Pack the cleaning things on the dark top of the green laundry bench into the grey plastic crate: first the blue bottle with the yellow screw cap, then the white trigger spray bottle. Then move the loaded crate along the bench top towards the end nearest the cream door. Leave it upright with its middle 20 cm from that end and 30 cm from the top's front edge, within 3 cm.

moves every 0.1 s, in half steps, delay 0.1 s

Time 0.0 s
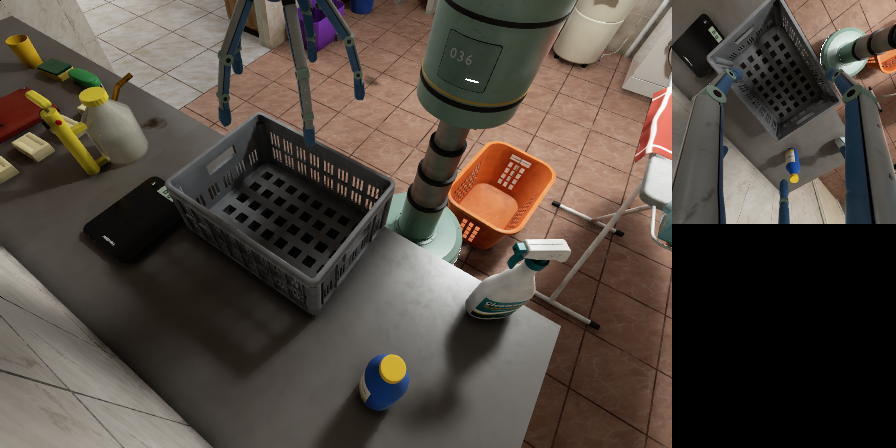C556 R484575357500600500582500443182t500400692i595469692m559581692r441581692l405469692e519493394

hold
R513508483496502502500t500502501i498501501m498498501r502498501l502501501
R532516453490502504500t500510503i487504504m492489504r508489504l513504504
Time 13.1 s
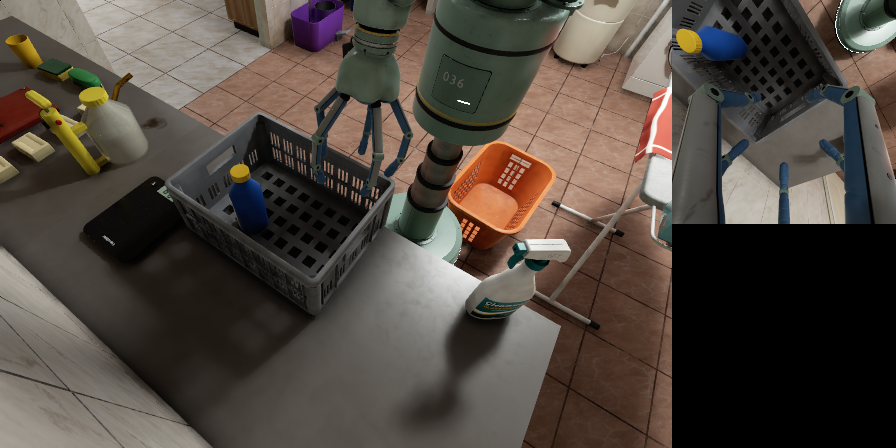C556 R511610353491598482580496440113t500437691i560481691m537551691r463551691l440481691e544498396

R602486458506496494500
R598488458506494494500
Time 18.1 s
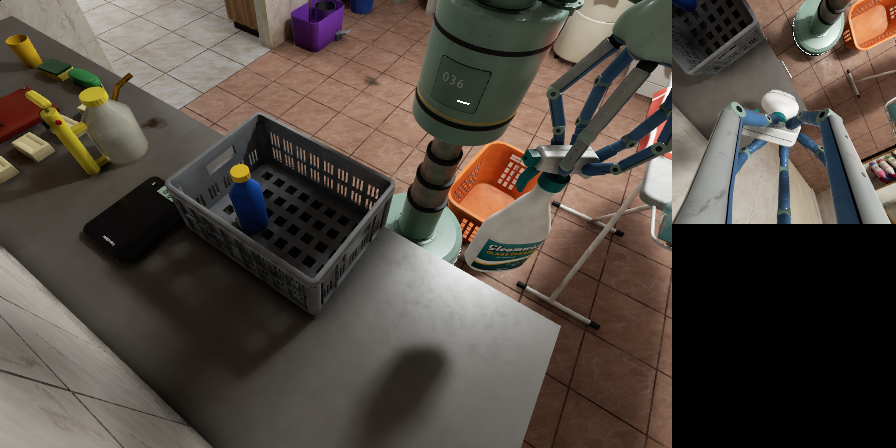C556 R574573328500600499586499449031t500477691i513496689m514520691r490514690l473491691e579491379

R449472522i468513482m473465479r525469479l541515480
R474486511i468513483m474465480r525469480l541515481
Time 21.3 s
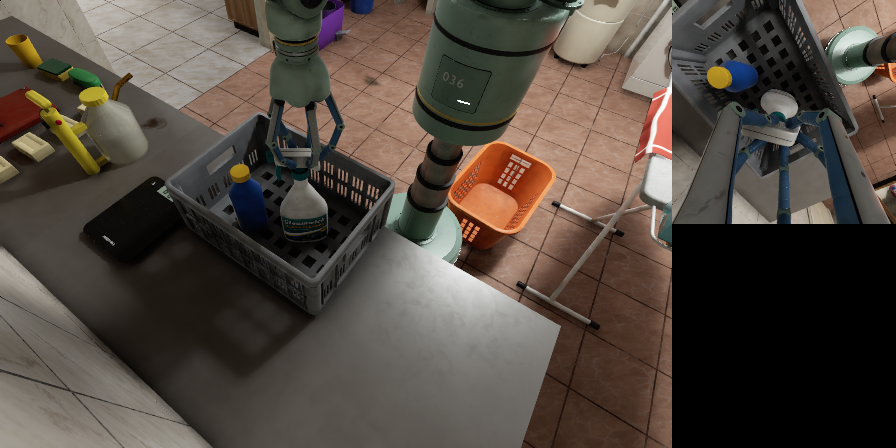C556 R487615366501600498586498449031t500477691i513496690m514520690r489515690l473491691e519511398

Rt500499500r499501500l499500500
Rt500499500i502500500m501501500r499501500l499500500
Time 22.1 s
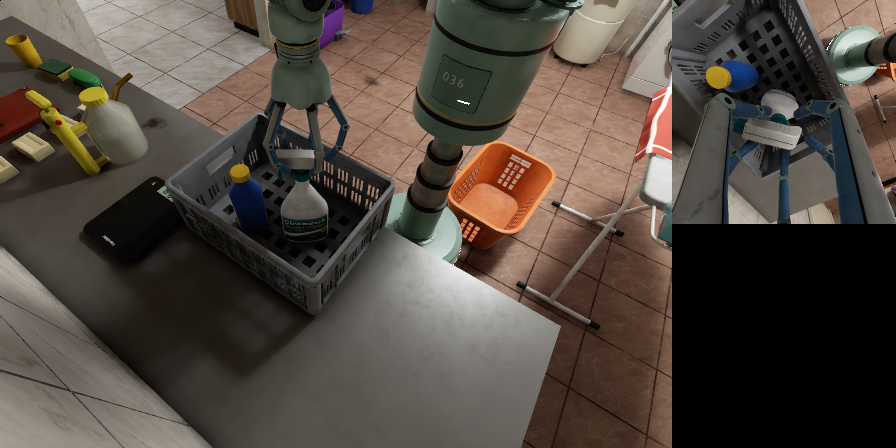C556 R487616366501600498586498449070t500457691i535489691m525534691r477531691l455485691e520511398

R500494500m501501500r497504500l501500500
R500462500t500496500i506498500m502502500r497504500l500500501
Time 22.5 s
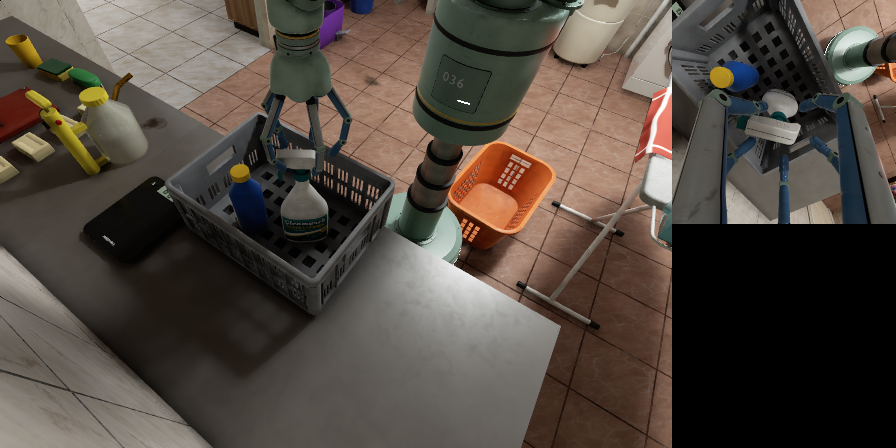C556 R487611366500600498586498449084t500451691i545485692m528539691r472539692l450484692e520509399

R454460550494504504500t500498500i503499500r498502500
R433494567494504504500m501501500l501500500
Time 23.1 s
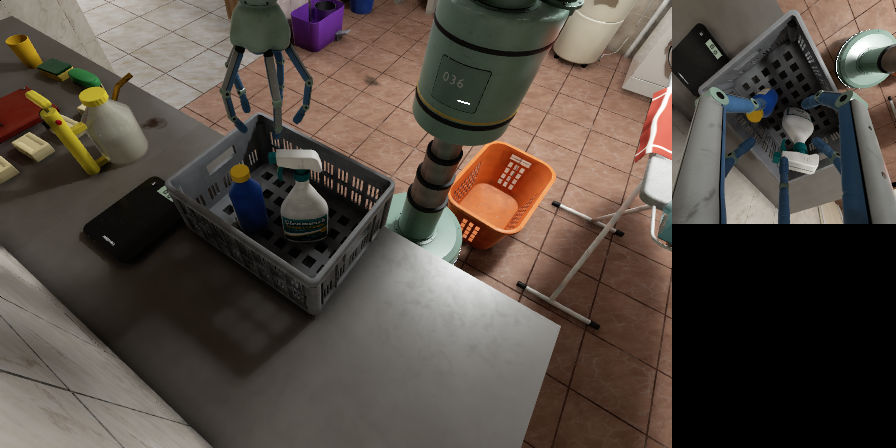C556 R467608384495599490585499447091t500448691i549484691m530542691r470542692l451484692e512504414

R425528577494502506500t500499500i501500500m501501500
R423526575494504508500i501500500
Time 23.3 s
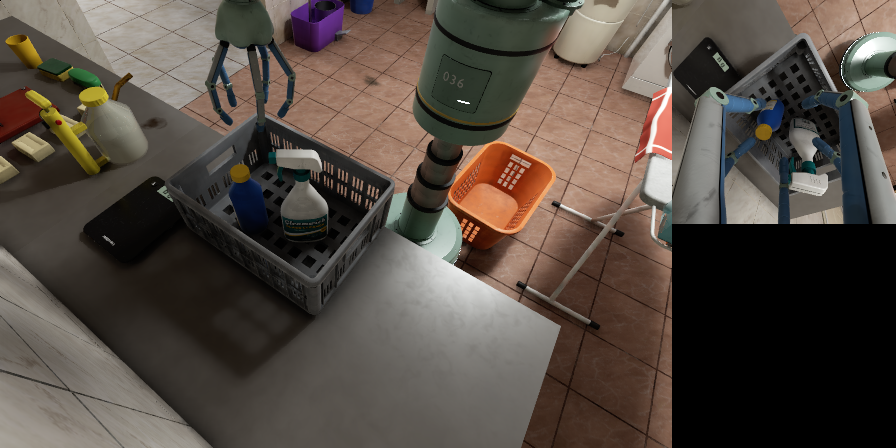C556 R459611393494599488584498446092t500448691i549484691m531542691r469542692l450484692e506507421

R421528575494504510500t500499500i502499500m501501500r499501500l499500500
R425546569492502508500m501501500
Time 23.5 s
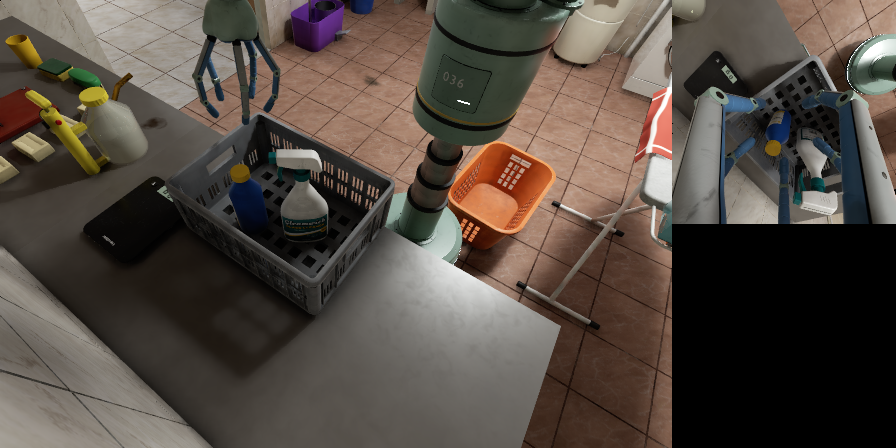C556 R450613401492599485584499445093t500447691i550484691m531543691r469542692l450484692e501511427

R433562559492504508500
R452566536494504508500
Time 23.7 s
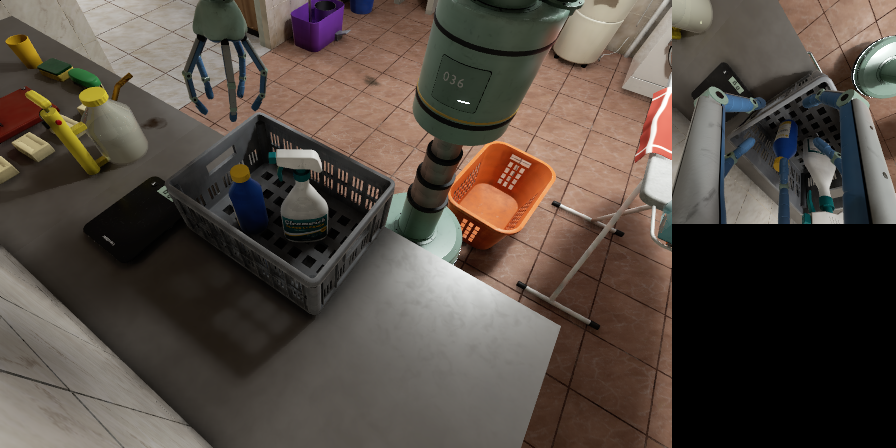C556 R442619408490598483583498445094t500447691i551483691m531543691r469543692l449484692e495516433

R479564513496502506500
R494540500
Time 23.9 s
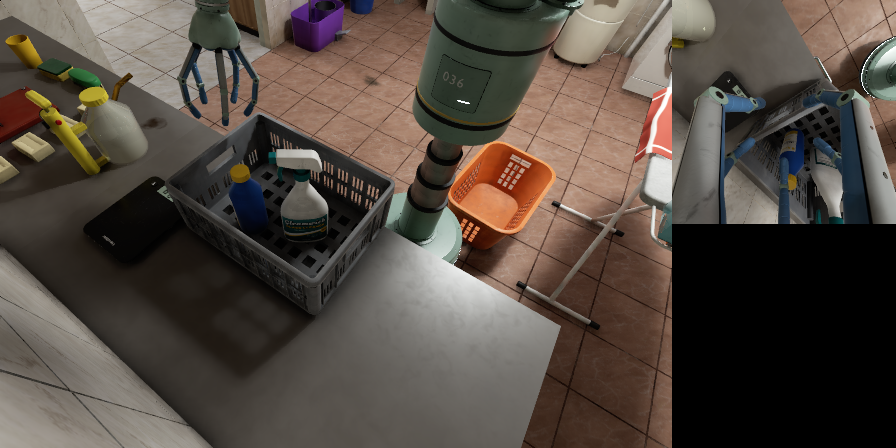C556 R437626411488597481583499444094t500447691i551483691m531543691r469543692l449484692e492523437

hold
hold
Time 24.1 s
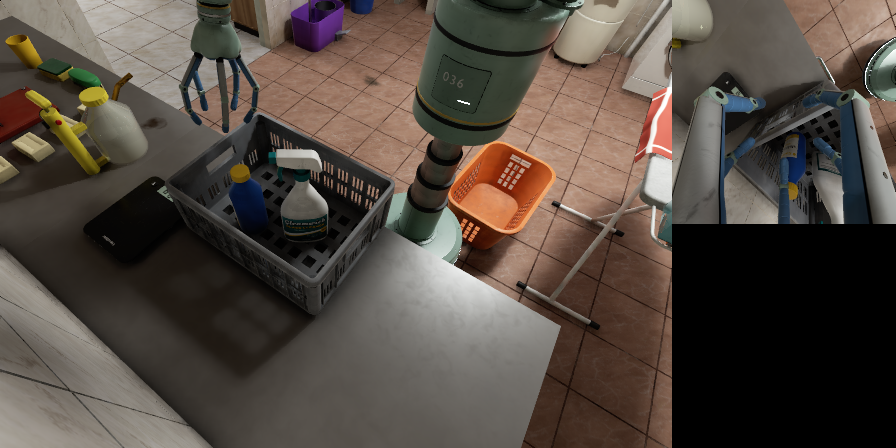C556 R437629411487597480583499444094t500447691i551483691m531543691r469543692l449484692e491527438

R502500500
R500506500t500502500i498501500m499498500r501499500l502501500
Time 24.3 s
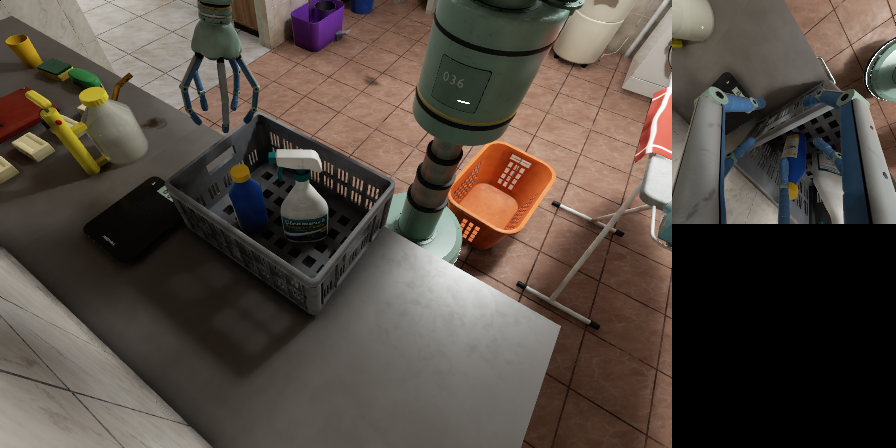C556 R437629411487597480583500444094t500447691i551483691m531543691r469543692l449484692e491527437

R496534496t500505499i493502499m496494499r504494499l507502499
R492562490t500502500i498501500m499498500r501498500l502501500
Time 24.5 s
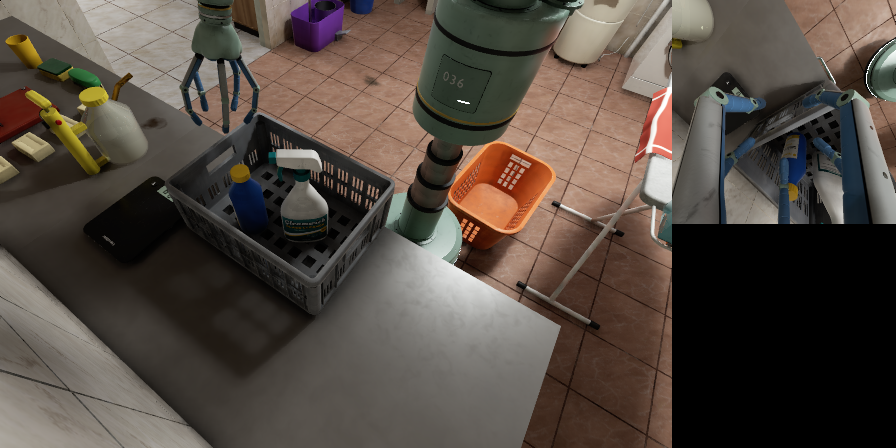C556 R436630411487597480582500443092t500448691i550484691m531542691r469543692l450484692e491527437

R493570488t500505500i495501500m497496500r503496500l505502500
R492554490t500507501i494502501m496495501r504495501l506502501
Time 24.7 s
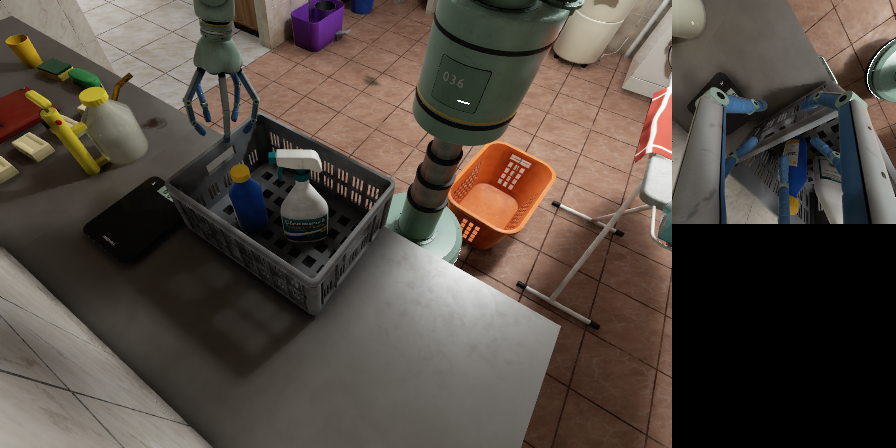C556 R436638409488597480583499444087t500450691i547485691m529540691r471540691l453485691e490533436

R500530492t500511500i489504500m493491500r507490500l511504500
R504508492t500511500i489504500m493490500r507490500l512504500
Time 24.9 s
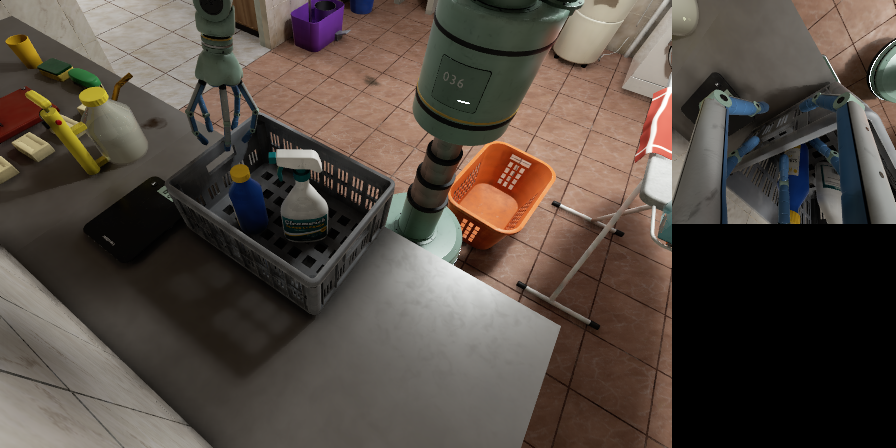C556 R435643409487597480583499444076t500456691i543486692m526536691r474536692l458486692e489539435

R508496494t500512500i488504500m493490500r508490500l512504500
R506496496t500511500i489504500m493491500r507490500l512504500
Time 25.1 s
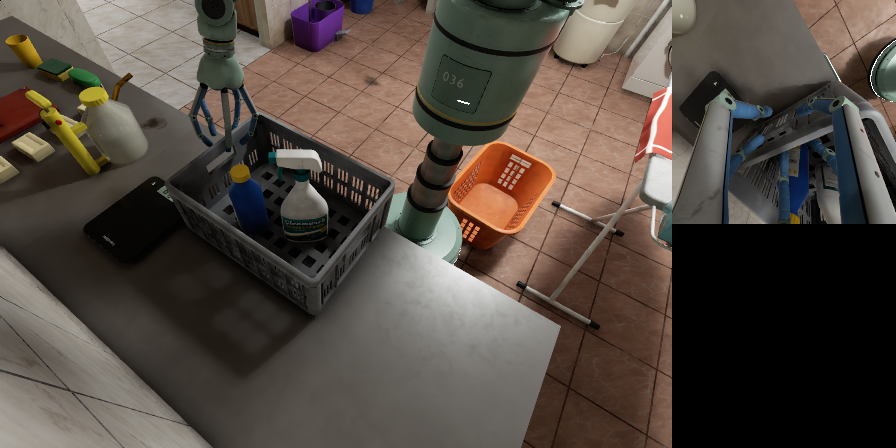C556 R436644408487597480583499444060t500463691i535489691m521529691r479529692l466489692e489539435

R502498496t500512500i489504500m493491500r507490500l512504500
Rt500512500i488504500m493490500r508490500l512504500
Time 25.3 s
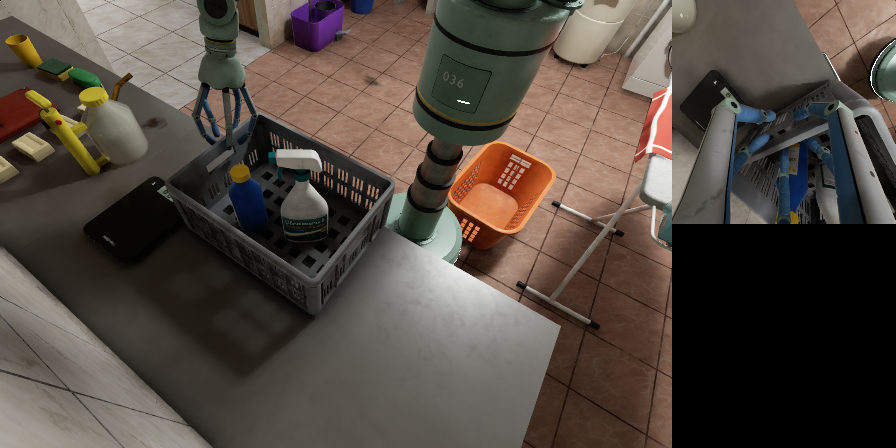C556 R437643407487597480582500443045t500471691i528491692m517523691r483523692l474491692e489538434

Rt500512500i488504500m493490500r508490500l512504500
Rt500510500i489503500m493491500r501499500l506502500
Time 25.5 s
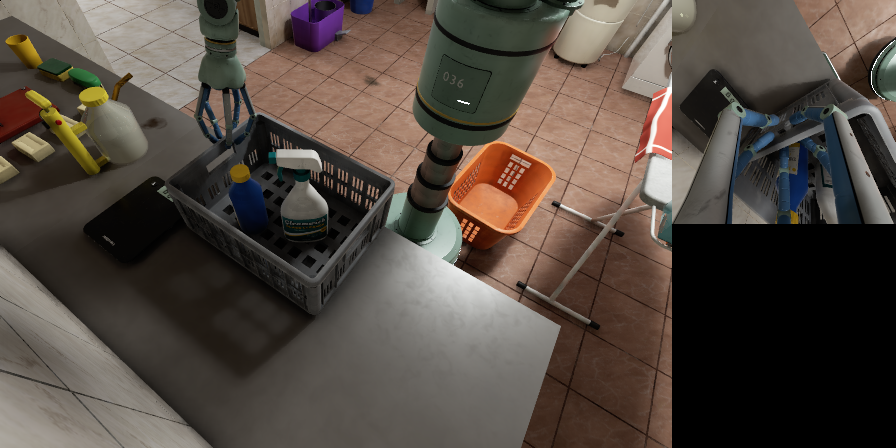C556 R437643407487597480583500444030t500480691i520493692m513518692r487518692l481494692e489538434

Rt500505500i495502500m501501499l505502499
Rt500502499i496501498m496494497r505493497l506502498
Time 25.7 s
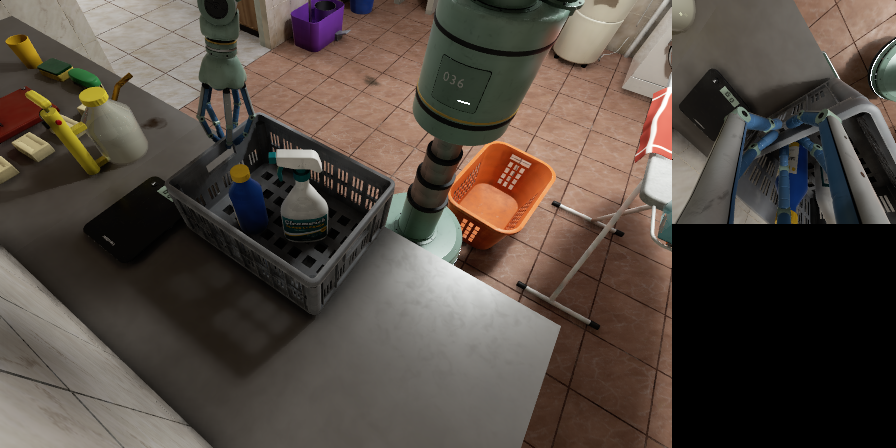C556 R437643407487597480583500444024t500486691i514496692m512516693r488517693l486495692e489538434

R498500502t500510495i485505492m488483491r514481491l518506492
R500498500t500520490i472509485m479470484r522469483l530510484
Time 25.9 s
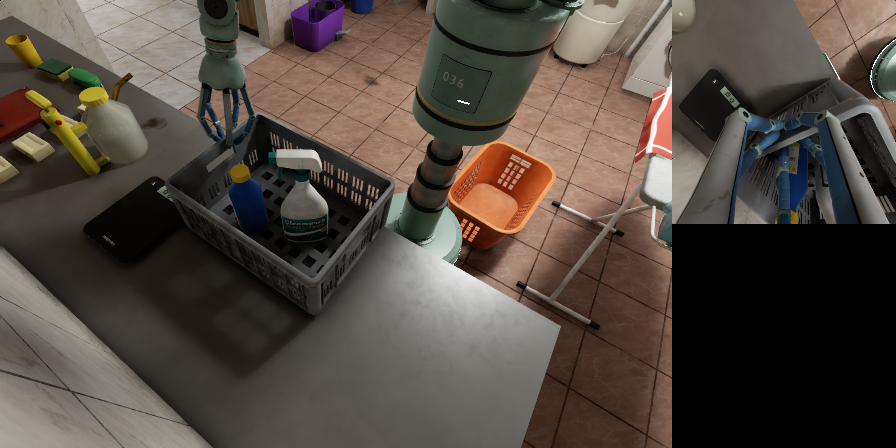C556 R437643407487597480583500444022t500488691i511496690m512516692r488516692l489497691e489538434

Rt500524487i465511479m474464477r527462476l537512478
Rt500520489i467511480m474464477
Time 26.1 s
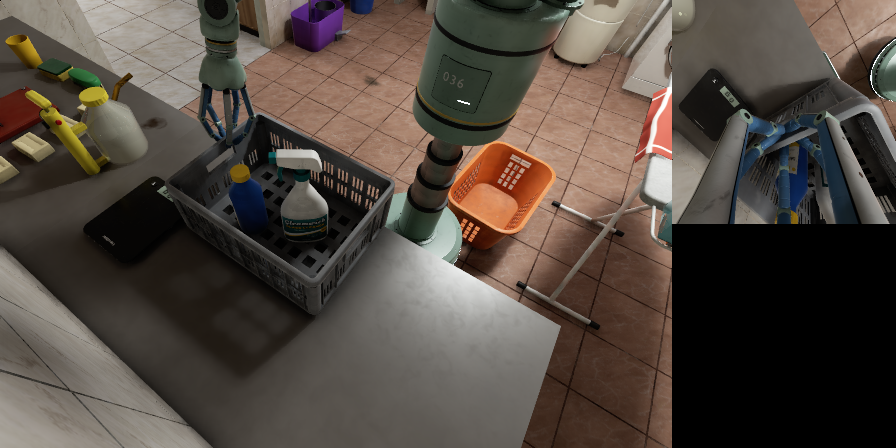C556 R437643407487597480583500444014t500495687i508497689m510514691r490514691l492497690e489538434

hold
Rt500517491
R502496498
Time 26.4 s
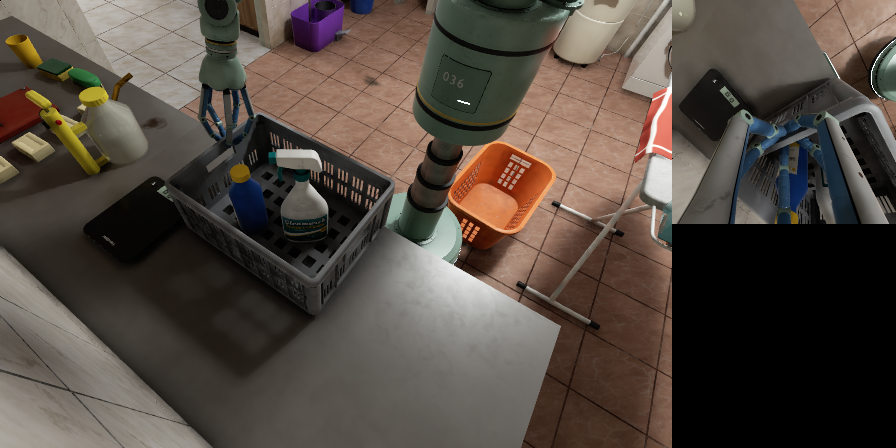C556 R437643407487597480583500443013t500497686i508497688m510514691r490514691l492497689e490538434

R517496479
R536494453
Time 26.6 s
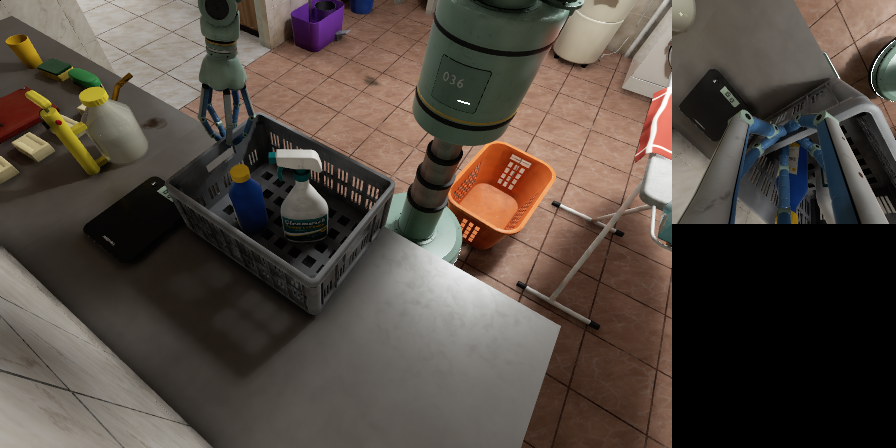C556 R437643407486597480582500443013t500497686i508497688m510514691r490514691l492497690e490538434

R553494430498500500500
R553496420
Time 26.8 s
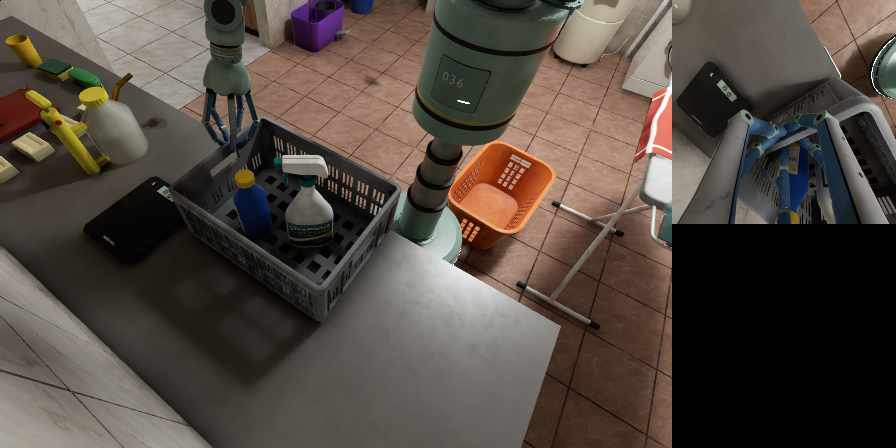C556 R441643401486597480582500443013t500497686i508497688m510514691r490514691l492498689e491536431

R553494422500502498500l535511479
R555494426
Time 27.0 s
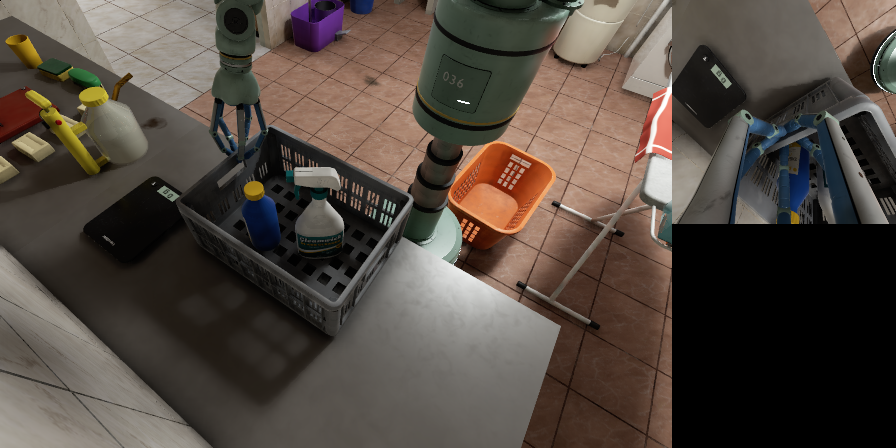C556 R447643393485597480582501443013t500497686i508497688m510514691r490514691l493498689e495534426

R557494424
R559494426l534511479
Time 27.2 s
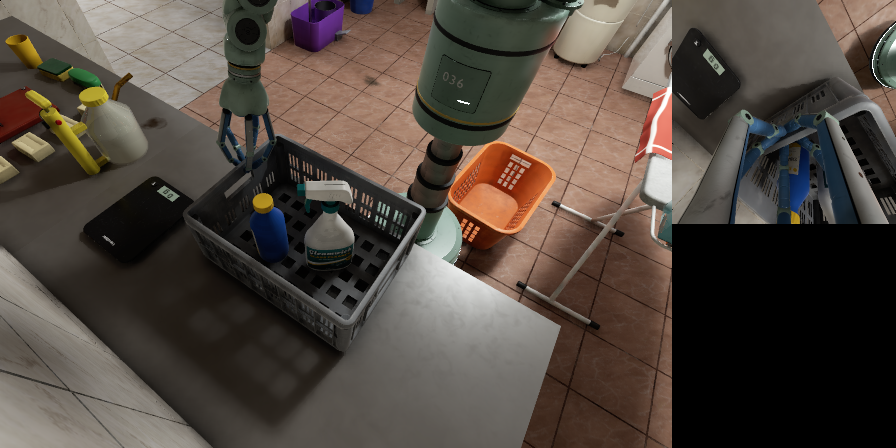C556 R452643386485597481582501443013t500497686i508497688m510514691r490514691l493498689e498532420

R559494426
R557496424
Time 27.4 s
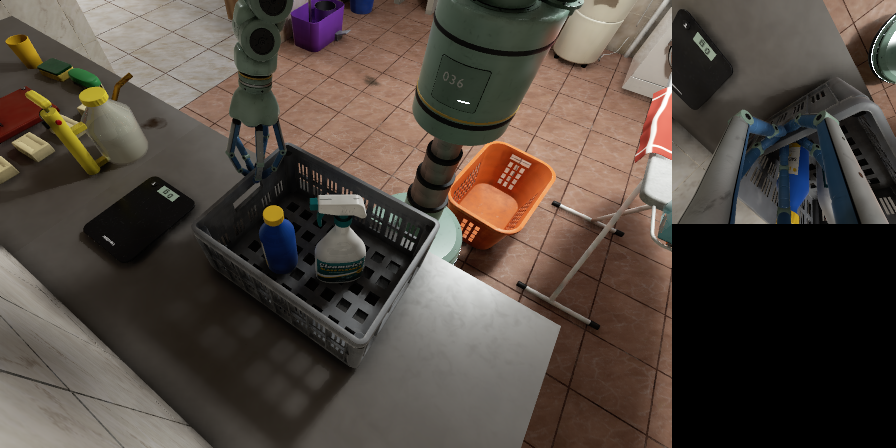C556 R458643378486597481582501443013t500497686i508497688m510514691r490514691l493498689e501531414

R555496424498502500500
R555496422
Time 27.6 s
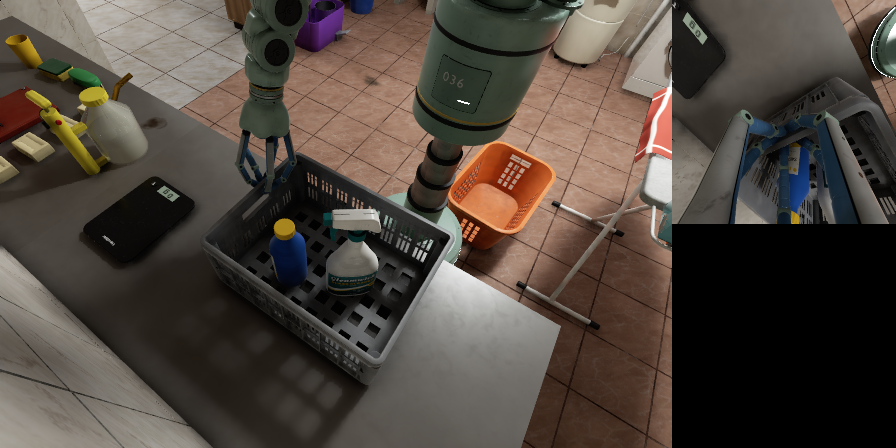C556 R464643371485597481582501443013t500497686i508497688m510514691r490514691l493498689e505530409

R555498422
R555498424
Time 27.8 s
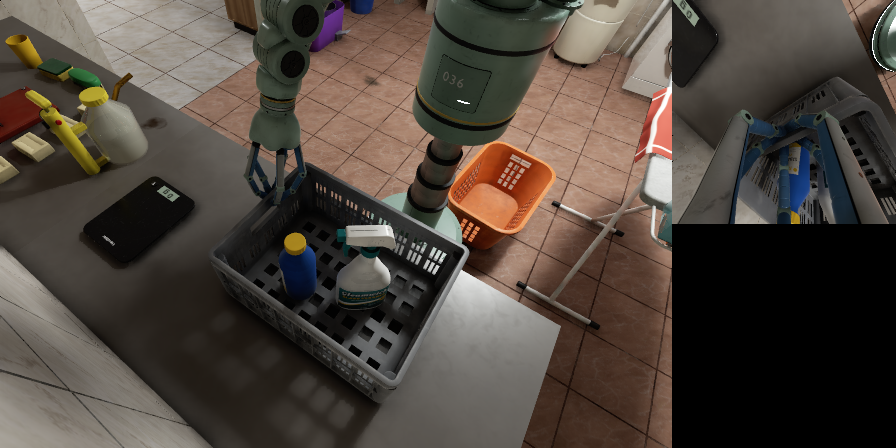C556 R470643363485597480582501442013t500497686i508497688m510514691r490514691l493498689e510530403

R555496424
R555494422
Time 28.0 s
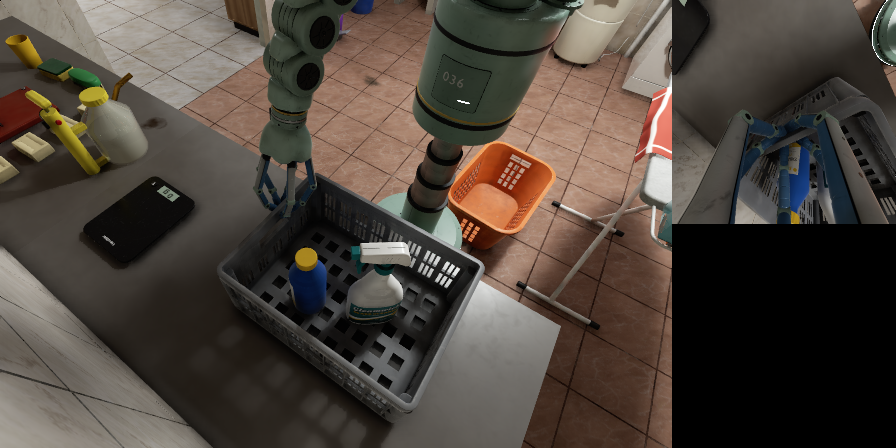C556 R475643355485597480582501442013t500497686i508497688m510514691r490514691l493498689e514531398

R555494420
R553492422
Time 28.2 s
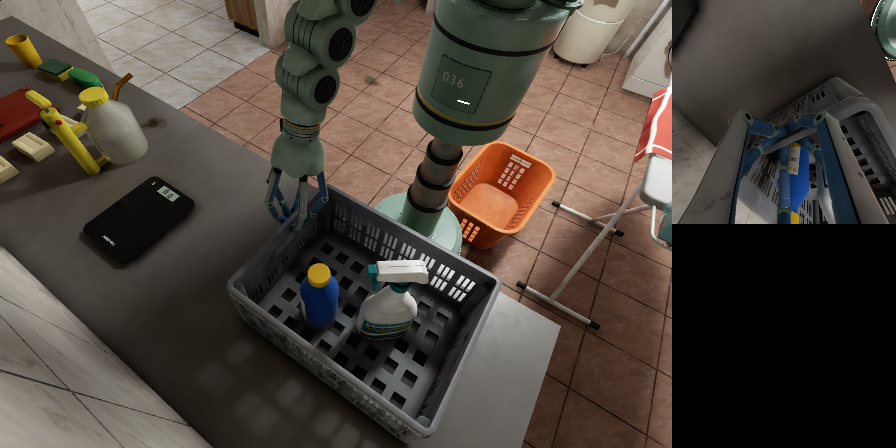C556 R481643348486597481582501442013t500497686i508497688m510514691r490514691l493498689e518531392

R555492424
R557494428
